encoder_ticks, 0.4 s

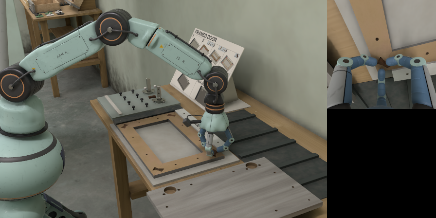R joints 32 50 68 3 57 -78, 501 -338 15, -5 -1 -100, 71 70 -4, 23, tips 0 -19 132, 17 10 133, -17 10 133. Torso joints 255. Base. Camera -71 -1340 699, 34 84 -41, 92 -40 -5
2412,2614,2819,2084,2700,1163,23,0,-19,132,17,10,133,-17,10,133,255,0,0,2048

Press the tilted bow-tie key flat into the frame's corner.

2415,2614,2819,2090,2688,1151,24,0,-19,132,17,9,133,-16,9,132,255,0,0,2048
